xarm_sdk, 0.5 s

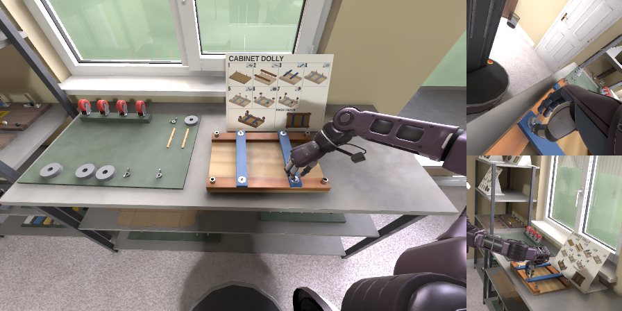R 397 -300 83, 1 0 -100, 3 100 0, 20, tips 13 23 104, 20 56 106, 5 55 105, -8 34 55, -17 33 50. Base. Head -15 49. Camera 125 -23 556, 63 -17 -75, -26 -97 0
arm.set_servo_cartesian([397.0, -300.3, 83.0, -179.9, 0.5, 178.4])
arm.set_gripper_position(210)
arm.move_thumb(12.8, 22.9, 104.4)
arm.move_index(19.7, 55.6, 105.7)
arm.move_middle(4.9, 55.3, 104.7)
arm.move_ring(-8.0, 34.3, 55.5)
arm.move_little(-17.5, 32.9, 49.7)
base.move(0.0, 0.0, 0.0)
head.move(-15.0, 48.9)

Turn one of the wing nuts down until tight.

arm.set_servo_cartesian([397.9, -299.7, 79.5, -179.9, 0.3, 224.7])
arm.set_gripper_position(213)
arm.move_thumb(13.0, 22.5, 104.1)
arm.move_index(19.7, 55.8, 105.4)
arm.move_middle(4.8, 55.4, 104.7)
arm.move_little(-17.3, 32.9, 49.8)
base.move(0.0, 0.1, 0.0)
head.move(-14.9, 48.9)
